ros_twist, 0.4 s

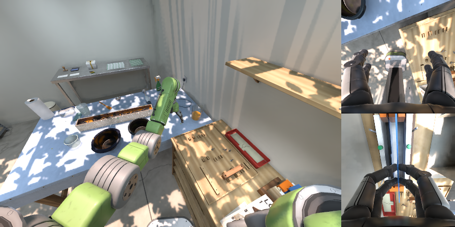R 126 -685 229, 0 0 -100, -34 94 0, 0, tips 18 -6 145, 18 6 146, -18 7 146, -18 -6 146. L 635 -38 293, 0 0 -100, 0 -100 0, 126, tips 18 74 147, 18 -74 147, -18 -74 147, -18 74 147. Base. Camera 116 -9 838, 73 -4 -68, -6 -100 0

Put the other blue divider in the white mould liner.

right_twist: {linear: {x: 0.000, y: 0.000, z: -0.011}, angular: {x: 0.00, y: 0.00, z: 0.00}}
right_gripper: {position: 0.000}
right_thumb: {thumb_x: 0.000, thumb_y: 0.000, thumb_z: 0.000}
right_index: {index_x: 0.000, index_y: 0.000, index_z: 0.000}
right_middle: {middle_x: 0.000, middle_y: 0.000, middle_z: 0.000}
right_ring: {ring_x: 0.000, ring_y: 0.000, ring_z: 0.000}
left_twist: {linear: {x: 0.000, y: 0.001, z: 0.000}, angular: {x: 0.00, y: 0.00, z: 0.00}}
left_gripper: {position: 0.126}
left_thumb: {thumb_x: 0.000, thumb_y: 0.000, thumb_z: 0.000}
left_index: {index_x: 0.000, index_y: 0.000, index_z: 0.000}
left_middle: {middle_x: 0.000, middle_y: 0.000, middle_z: 0.000}
left_ring: {ring_x: 0.000, ring_y: 0.000, ring_z: 0.000}
cmd_vel: {linear: {x: 0.000, y: 0.000}, angular: {z: 0.000}}
